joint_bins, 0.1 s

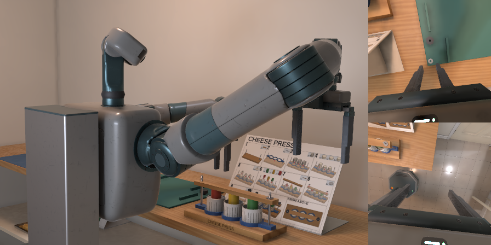R joints 17 118 4 120 -55 94 -152, 352 -482 330, 0 0 -100, 0 -100 0, 128. L joints 88 24 -79 57 -97 98 33, 777 231 109, -1 0 -100, -1 100 0, 42. Torso joints 705. Base. Camera -814 -1181 592, 69 71 -14, 72 -70 1

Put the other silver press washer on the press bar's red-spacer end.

128 128 128 128 128 128 128 255 125 128 127 128 127 125 128 84 128 128 128 128
